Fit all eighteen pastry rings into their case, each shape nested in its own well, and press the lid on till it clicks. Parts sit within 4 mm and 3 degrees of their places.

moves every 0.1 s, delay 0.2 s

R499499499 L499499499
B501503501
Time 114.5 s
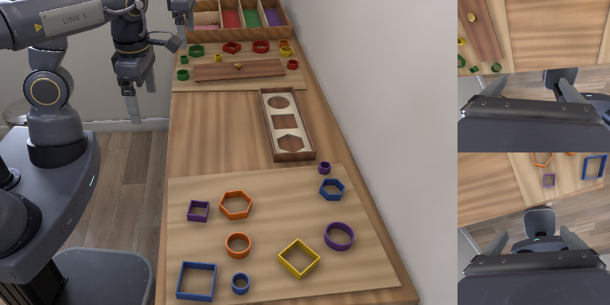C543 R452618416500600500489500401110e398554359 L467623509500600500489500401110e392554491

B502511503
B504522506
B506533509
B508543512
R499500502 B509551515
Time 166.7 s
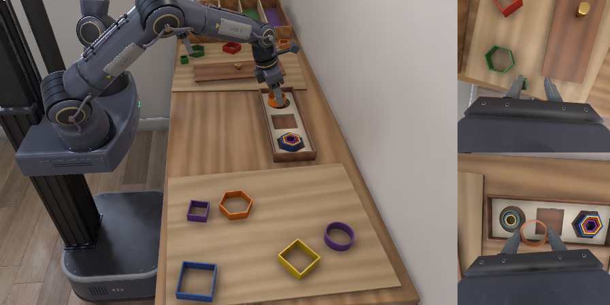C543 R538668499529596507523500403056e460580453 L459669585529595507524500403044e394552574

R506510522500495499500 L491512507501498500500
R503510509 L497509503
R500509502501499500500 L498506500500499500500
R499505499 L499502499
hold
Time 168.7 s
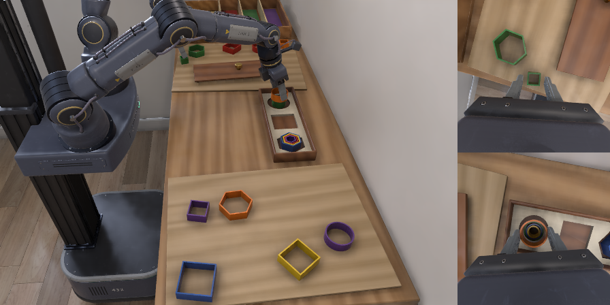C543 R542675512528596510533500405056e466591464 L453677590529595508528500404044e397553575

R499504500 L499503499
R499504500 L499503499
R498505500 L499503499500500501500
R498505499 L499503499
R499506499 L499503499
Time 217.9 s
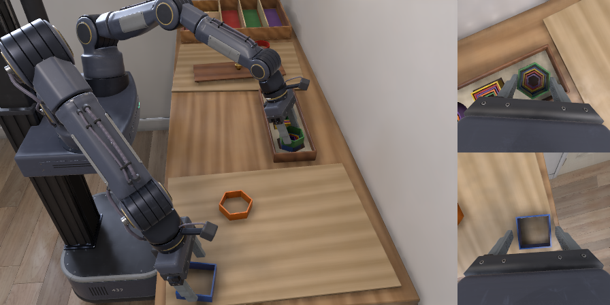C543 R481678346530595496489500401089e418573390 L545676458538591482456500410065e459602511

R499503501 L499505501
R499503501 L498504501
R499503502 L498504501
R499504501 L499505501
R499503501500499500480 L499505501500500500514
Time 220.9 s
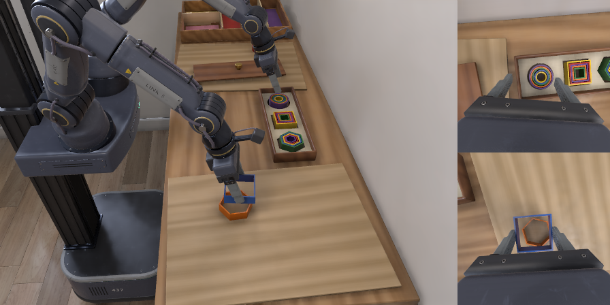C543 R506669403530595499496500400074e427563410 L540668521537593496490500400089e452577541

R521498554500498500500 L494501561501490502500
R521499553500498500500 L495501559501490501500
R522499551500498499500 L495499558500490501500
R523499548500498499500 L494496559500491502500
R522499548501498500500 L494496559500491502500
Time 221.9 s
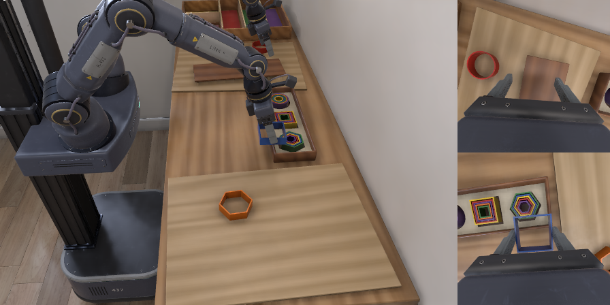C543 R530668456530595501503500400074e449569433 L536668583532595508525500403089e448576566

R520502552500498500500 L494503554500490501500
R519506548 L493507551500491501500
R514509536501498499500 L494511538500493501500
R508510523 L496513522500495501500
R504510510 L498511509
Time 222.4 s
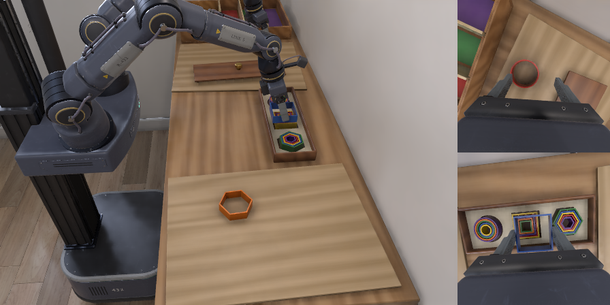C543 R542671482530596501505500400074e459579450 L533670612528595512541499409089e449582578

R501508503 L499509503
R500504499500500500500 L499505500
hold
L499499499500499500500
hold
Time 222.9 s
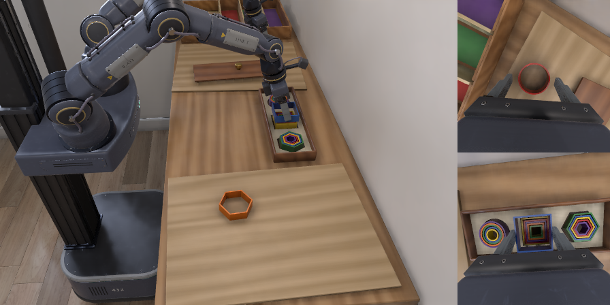C543 R543675487530595502507500400074e462583454 L533676616527595513544500410089e451587580

L499499498
hold
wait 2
R499499498 L500498498
R499500497 L500498497
hold
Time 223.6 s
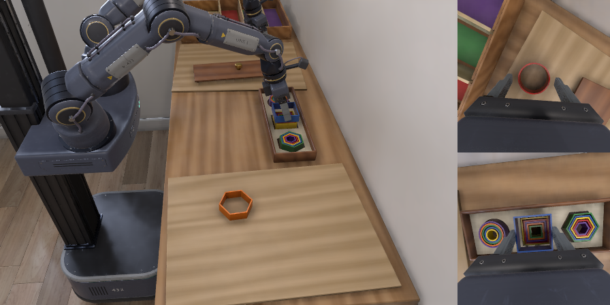C543 R543675487530595502507500400074e462583454 L533676616527596513544500410089e451587580

hold
hold
L499500499
R499500498 L499502499
R499501498 L499503500
R499503498 L499503500
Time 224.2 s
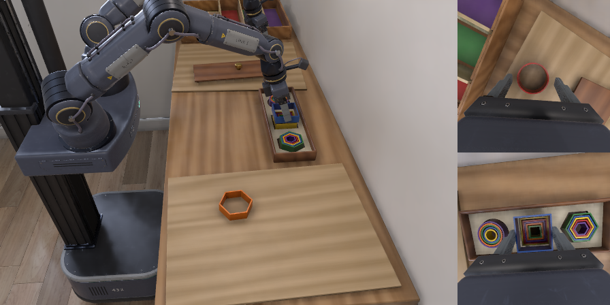C543 R543675486530595502507500400074e462583454 L533676615527595513544500410089e451587580

R499503499 L499502500
R499503498 L499502500
R499503498 L500502500
R499505498 L500503500
R499505499 L500503499
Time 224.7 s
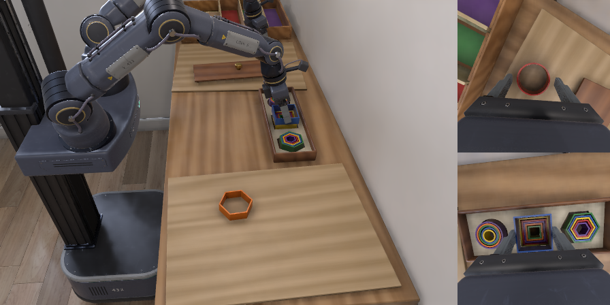C543 R543676486530595502507500400074e463584454 L533678615527596513544500410089e452588580

R499505499 L499502499
R499505499 L499502499
R499505499 L499503499
R499503499 L499503499
R499502499 L499502500
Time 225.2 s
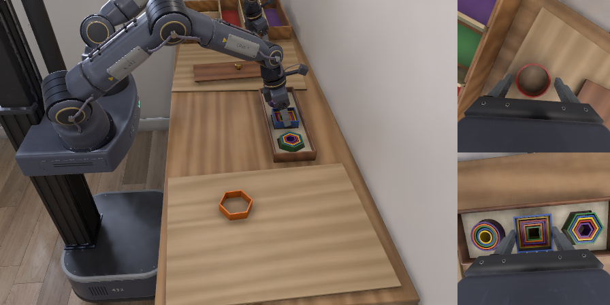C543 R544679486530595502507500400074e464585454 L534679615527595513544500410089e452589580

R499502499 L499502500
R499503499 L499502499
R499503499
L499500499
L499500499
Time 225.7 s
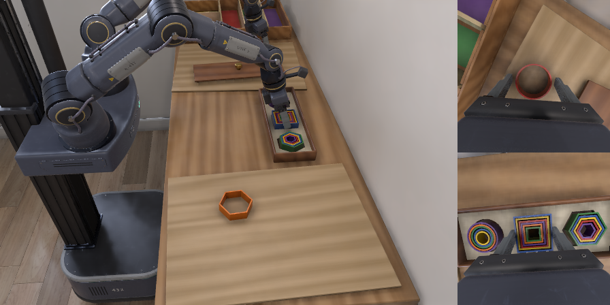C543 R544681485530595502507500400074e464586454 L534681616527596513544500410089e453590581

R500499499500500500514 L499500499500501500480
R499499499500500500507
hold
hold
hold
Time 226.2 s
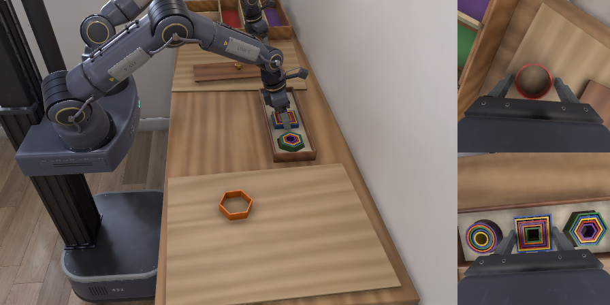C543 R544682485530595502507500400074e465586455 L534682616527596513544500410089e453590581

hold
hold
hold
R499488499 L498486499
R498475496 L498473497
R493466487500503500500 L499466485501502499500
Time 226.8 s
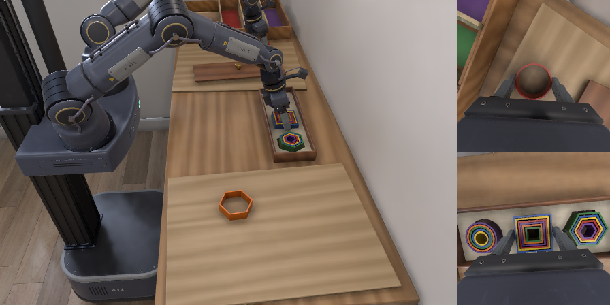C543 R544682485530595502507500400081e464586455 L534682615527596513544500410074e453590581

R488468476500507500508 L501470470501505500500
R484478464500511500500 L503480457500508500500
R480489456500514500500 L504490450500509500500
R477497452500515500500 L505498444500510500500
R476499450500515500500 L505500440500510500500
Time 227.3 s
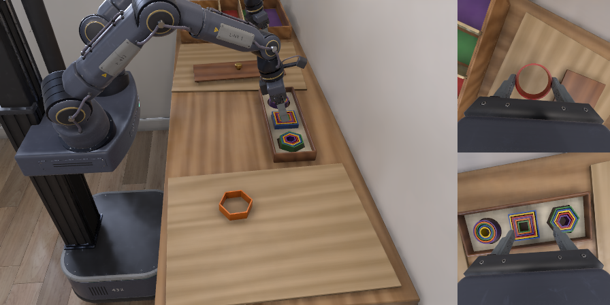C543 R539668476530595499498500400082e457576449 L534669605528595512538500407074e449581576

R476500448500515501500e484487479 L505499440499510500500
R476500448500515501500e485489479 L504498441499510500500
R478500451500515500500 L503499443500510500500
R478500453500515500500 L504499444500510500500
R477500454499515500500 L504499443500510500500
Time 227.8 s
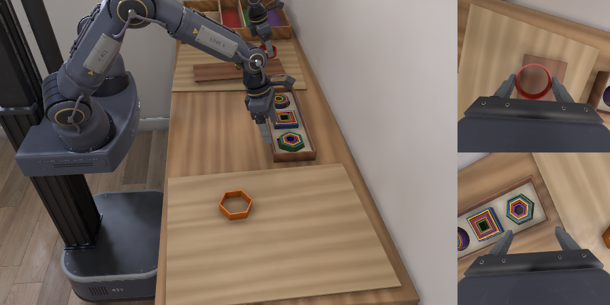C543 R528668451529595492471500404089e448567439 L537668575529595506521500402074e450577565

R475499454499515500500 L503498442500510500500
R475496454500515500500 L502498442500510500500
R476496454500514500500 L502499446499510500500
R476498452500514501500 L504500447499510500500
R475501451500515501500 L505502447500510500500
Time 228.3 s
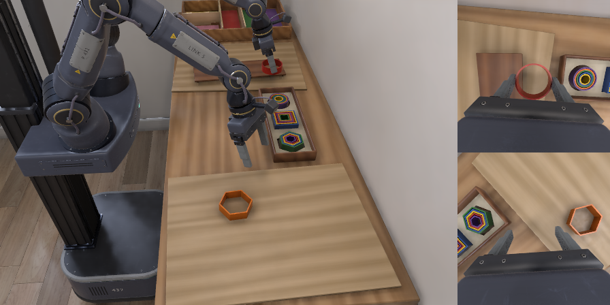C543 R516668427526595484446500416089e439562432 L539668545530595501503500400074e451576553

R477505453500514500500 L505504449500509500500
R480509460499513500500 L504508453500509499500
R485512470499510500500 L503511464499507499500
R491514483500507500500 L501511476499505500500
R496512494500504500500 L500509489
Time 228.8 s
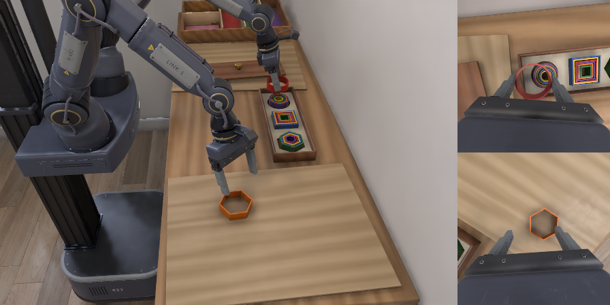C543 R504669403520595478427500432089e434561426 L541670518529596496485500401074e455581541

R498509498 L498507496500502500500
R499505500
hold
L499499501
hold
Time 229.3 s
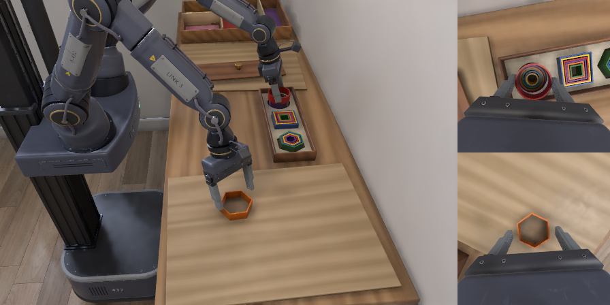C543 R502675398519595477422500437089e438563425 L542675512529596494480500402074e458584538

hold
hold
R499499502 L499499502
L499500503
R499499502
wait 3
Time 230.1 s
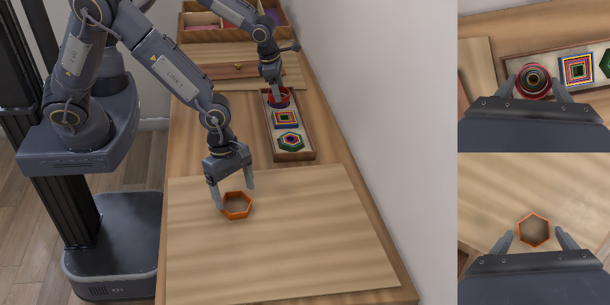C543 R502675398519595477422500437089e438563425 L542675512529596494480500402074e458584539

hold
R500500500 L499500501
R500502500 L499501501
R500503500 L499502501500499500500
R499503501 L499502500
R499503500500501500500 L499501500
R499504500 L499502500
R500504499 L500504501
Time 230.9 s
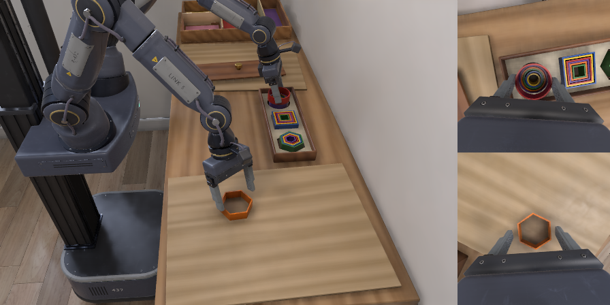C543 R502677398519595477422500437089e439563425 L542676512529596494481500402074e458585539

R500503500 L500505501
R499502500 L499505501
R499502500 L498505500
R499503500 L499505501
R499503501 L499503501
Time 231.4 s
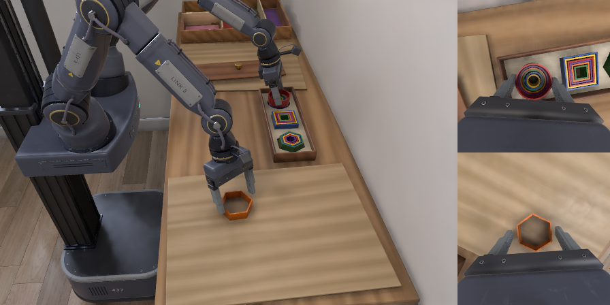C543 R503679398518595477422500438089e441565425 L542678512529596494481500402074e459586538

R499503501 L499502501
R498503501 L499502501
R498503500 L499503501
R498502501 L499502501
R499501501 L499501500
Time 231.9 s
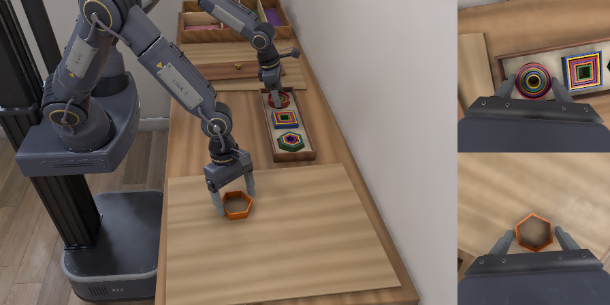C543 R502681398519595477422500438089e442565425 L542681512529596494481500402074e459587538

hold
hold
R499499501500500499480 L499499501500500500514
L499499501500500500507
hold
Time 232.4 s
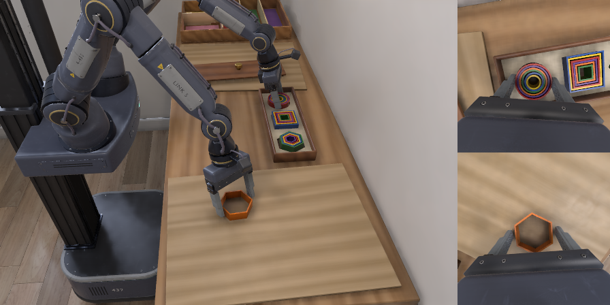C543 R502682398518595477422500438089e442566425 L542682512529596494481500402074e460587538

hold
hold
hold
hold
hold
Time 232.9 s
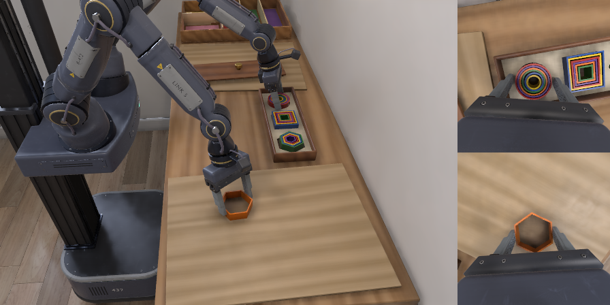C543 R502682398519595477422500438074e442566426 L542682512529596494481500402081e460587538

R498486500 L499487501
R499474501 L497475504
R506467510500498500500 L492468514500495500500
R514470521500496500500 L487472525500490500465
R523479533499493500500 L484479532500485500500
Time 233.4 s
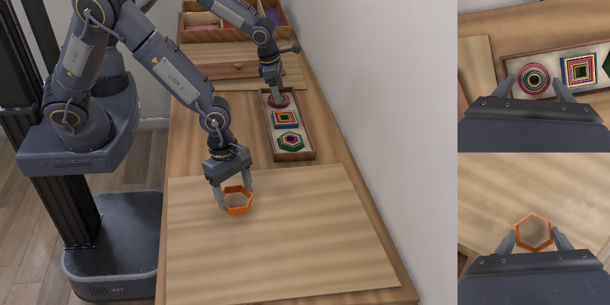C543 R502675398519595477422501437074e439563425 L541675513529596494481500402081e458585539

R528489541499492500500 L480488536500482501500
R530497545500491500500 L477496537500481501500
R529500544500492500500 L476499537500481501500
R530501543500491500500 L474499536500481501500
R531500544500491500500 L475499537500480501500
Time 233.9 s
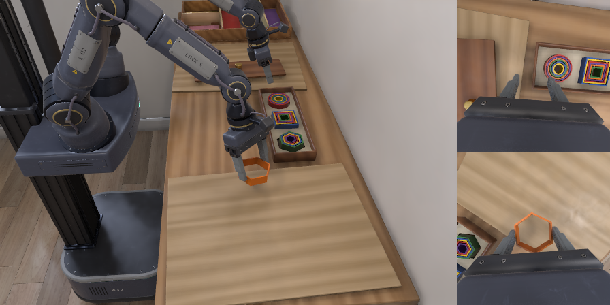C543 R516668416522595479431500428074e440563431 L532668530529596502510499401052e449574543

R530500542501492499500 L476499537500481501500
R529500542501491499500 L477499537500481501500
R528499542500491499500 L477500537500481501500
R529499543500491500500 L477500537500481501500
R528501542500492500500 L477502538500481501500
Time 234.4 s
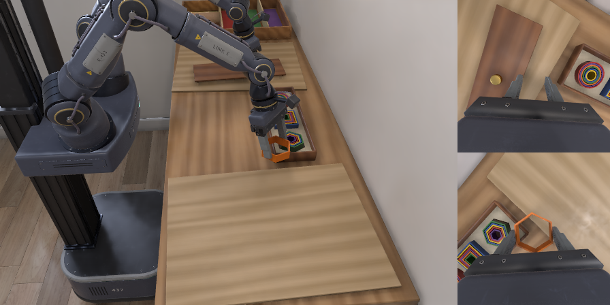C543 R532669438525595483443500418074e451570440 L520668550525596512544499410046e442567546

R526504539500493499500 L478505536500482501500
R519508529500494499500 L482508528500485501500
R511511517500496499500 L486509519500488501500
R505511506501498499500 L491509510500493501500
R501509502501499500500 L495507504500496500500
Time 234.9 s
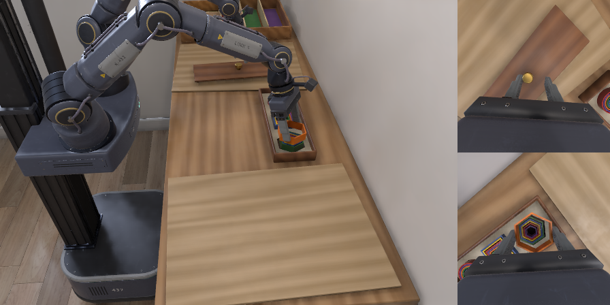C543 R545671457527595486454500411074e460579450 L510671567519597518569500428046e438564549

R499504499500499500500 L498504501
L499501500
hold
R499499500
hold
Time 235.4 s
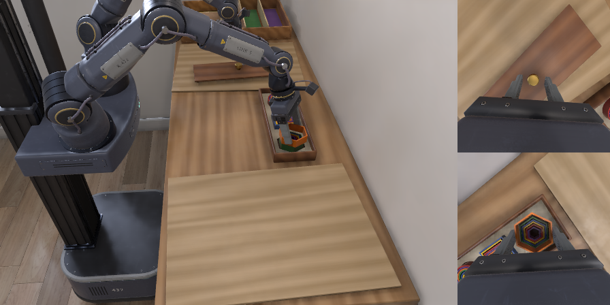C543 R546675458527595487455500410074e462582450 L509674569518597519573500432046e440565549

hold
L499499499
R499500499
L499499499
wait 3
R498500500 L499501499
R498501501 L499502499
R498502501 L499503499
R498503501 L499503500
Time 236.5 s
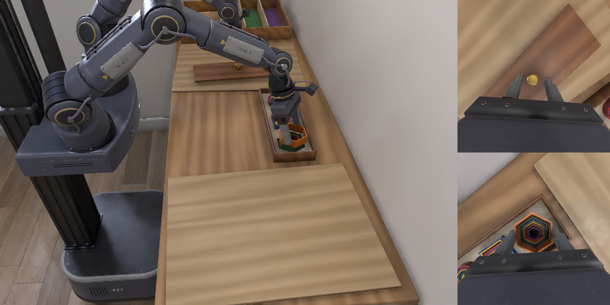C543 R546675458527595487455500410074e462582450 L509674568518597519573500431046e440565549

R499504500 L498504500
R499504500 L498504500
R499504500 L498503500
R498504500 L499502499
R498505500 L499502499
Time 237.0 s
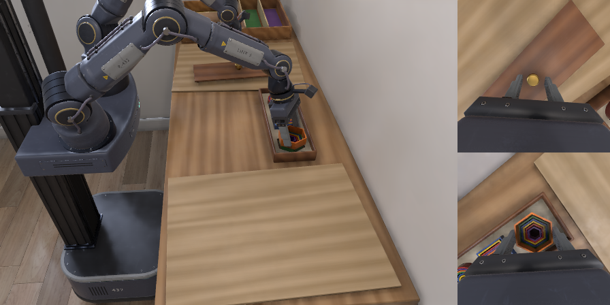C543 R546677458527595487455500410074e462583451 L508676568518597519573500431046e441566549

R498505500 L499502499
R498504500e503504497 L498503500
R499503500 L499503500
R499503500 L499503500
R499503500 L499502499
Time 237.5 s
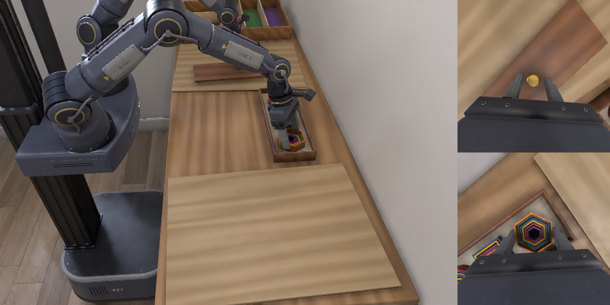C543 R545680458527595486455500410074e463584451 L508678568517597519573500432046e442566548

R498503500 L498503500
R499502500 L499503500
R499501500 L499503500
hold
R499500500
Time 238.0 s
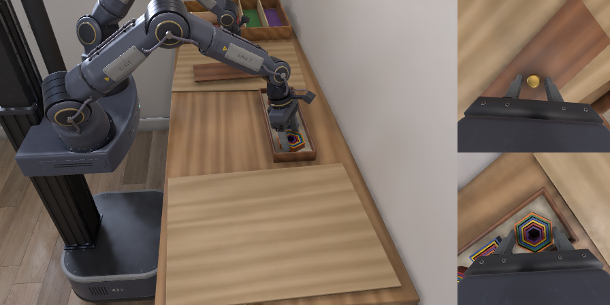C543 R545682458527595487455500410074e464585451 L508680568518597519573500432046e443567548

hold
R499500500500500500514 L499500500500500500470
R499500500500500500507
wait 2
R499499500
hold
